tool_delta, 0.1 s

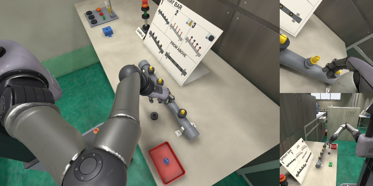R 38 517 303, 0 100 0, 100 0 0, 51, tips 13 7 104, 20 71 105, 5 71 105, -9 34 55. Base. Camera 629, -7 83 55, 100 8 0

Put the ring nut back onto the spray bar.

R494490519500500477501t500500500i500500499m500500500r500500500 B500500500
